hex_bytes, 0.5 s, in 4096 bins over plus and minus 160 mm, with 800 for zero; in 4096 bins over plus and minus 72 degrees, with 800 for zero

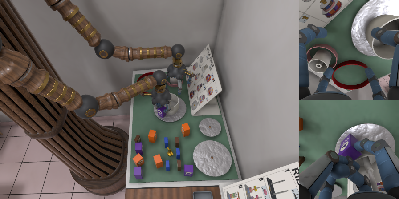R -23 1082 749, -1 100 -1, 72 1 69, 0, tips 0 19 150, 30 -1 181, 0 -24 111, -31 1 181. L 91 1047 917, 0 100 0, 13 0 -99, 136, tips 0 78 178, 78 0 179, 0 -78 179, -78 0 179. Base. Camera 1195, -7 79 60, 100 9 0

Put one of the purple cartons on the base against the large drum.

7FD80281B800800800FFF80080080089E80382C80080080076480282C8008008008008008004CF800800800800800800800800800800800800800800800
